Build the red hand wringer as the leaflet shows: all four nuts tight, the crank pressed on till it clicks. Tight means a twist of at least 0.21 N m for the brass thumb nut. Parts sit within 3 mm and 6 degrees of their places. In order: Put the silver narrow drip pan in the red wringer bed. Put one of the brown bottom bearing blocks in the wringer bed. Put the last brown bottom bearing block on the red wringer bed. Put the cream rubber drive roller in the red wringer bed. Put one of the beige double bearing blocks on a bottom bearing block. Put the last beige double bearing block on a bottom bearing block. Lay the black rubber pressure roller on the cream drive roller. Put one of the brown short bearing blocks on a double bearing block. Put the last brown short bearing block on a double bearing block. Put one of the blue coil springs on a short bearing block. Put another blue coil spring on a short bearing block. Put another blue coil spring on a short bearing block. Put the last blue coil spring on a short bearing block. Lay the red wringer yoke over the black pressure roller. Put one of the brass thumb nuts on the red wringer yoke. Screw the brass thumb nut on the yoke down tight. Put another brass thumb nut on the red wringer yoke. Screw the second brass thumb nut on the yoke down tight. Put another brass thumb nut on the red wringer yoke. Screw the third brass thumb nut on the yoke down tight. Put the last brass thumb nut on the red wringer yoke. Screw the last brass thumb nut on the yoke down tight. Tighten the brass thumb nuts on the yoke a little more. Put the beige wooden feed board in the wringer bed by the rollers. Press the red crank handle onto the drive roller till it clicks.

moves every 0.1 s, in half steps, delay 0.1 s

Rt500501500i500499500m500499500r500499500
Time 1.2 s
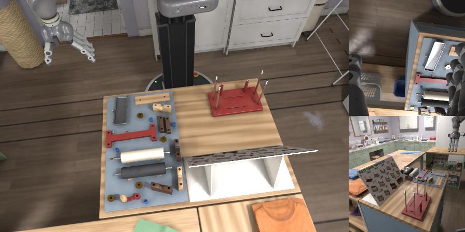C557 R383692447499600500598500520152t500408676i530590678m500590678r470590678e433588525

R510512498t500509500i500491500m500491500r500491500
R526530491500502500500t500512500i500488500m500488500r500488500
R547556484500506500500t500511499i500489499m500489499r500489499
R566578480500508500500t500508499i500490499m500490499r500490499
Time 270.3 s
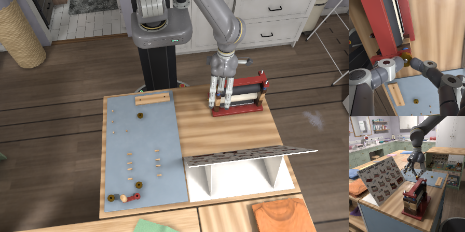C557 R537713423500600501477501403010t500482673i530606670m500516676r470607670e477593482

R501512502501602502500i500508494r500508494
R501512502501600502500i500506495r500506495
R501512502500598500500i500505496r500504496
R501512502500596500500r500503497e508502503
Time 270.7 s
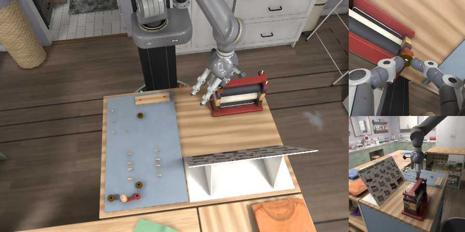C557 R537713424501600501414501448010t500483673i530617663m500517676r470618663e480592485

R501512502501596502500i500503498m500501501r500503498e507502501
R501512502501598502500
R503512503501598502500i500501499r500501499
R502512504501568502500
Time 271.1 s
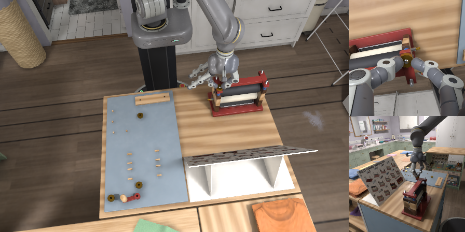C557 R537713424501600500402501521014t500481674i530622660m500518677r470622659e482592487

R501510502500526500500t500498501
hold
Rm500497500
Ri500499501r500499501
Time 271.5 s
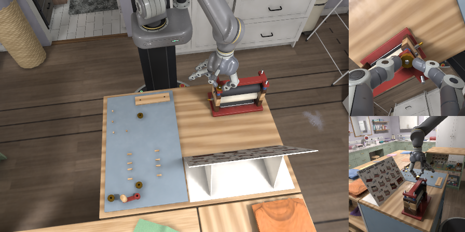C557 R537713424501600499414501550018t500479675i530622659m500520677r470622659e483592488

Rm500499500
Ri500500499m500501500r500499500
Rt500498500i500500499m500502500r500500499
Rt500496500i500501499m500503500r500501499
Rt500495500m500504500
Rt500492500i500502499m500506500r500502499
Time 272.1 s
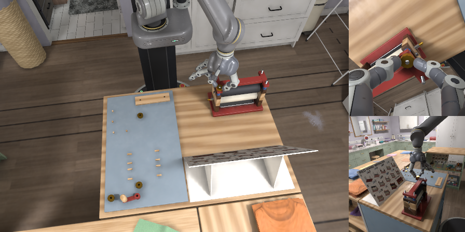C557 R537713424501600499413501550022t500477675i530621659m500522677r470621659e483592487

Rt500492501i500502499m500506501r500502499
Rt500495501i500502499m500504501r500502499
Rt500498500r500501499
hold
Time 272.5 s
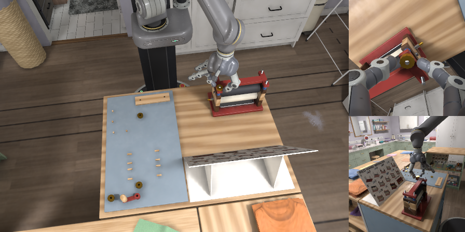C557 R538714424501600500413501550036t500469676i530624657m500529678r470624657e483592487

Rr500501499
Rr500501499
Ri500500499
hold
Ri500502498
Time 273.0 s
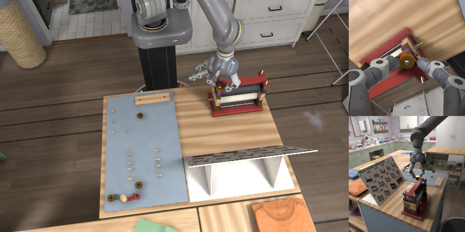C557 R537714424501600500413501550036t500469676i530623659m500529678r470624657e483592487

R500494500i500503497
R499484503i500503497
R499478503i500505496
R501476502
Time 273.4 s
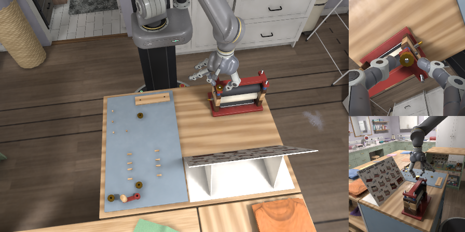C557 R537712425501600500413501549036t500469676i530620661m500529678r470624657e483591488

R502484499i500505496
hold
Ri500501499
hold
Rt500499500
